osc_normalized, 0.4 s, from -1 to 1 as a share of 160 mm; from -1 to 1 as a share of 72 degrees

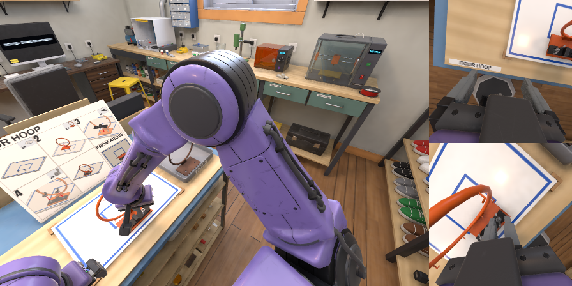R 501 -98 68, 28 -10 -96, -47 -88 -5, 18. L 364 102 126, 29 6 -96, 21 -98 0, 94. Base. Camera 111 -59 605, 55 -53 -64, -70 -72 0

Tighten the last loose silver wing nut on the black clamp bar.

[-0.201, -0.374, 0.184, -0.031, 0.013, 0.267, -0.29, 0.000, 0.000, 0.000, 0.000, 0.000, 0.000, -1.00, 0.000, 0.000, 0.000]
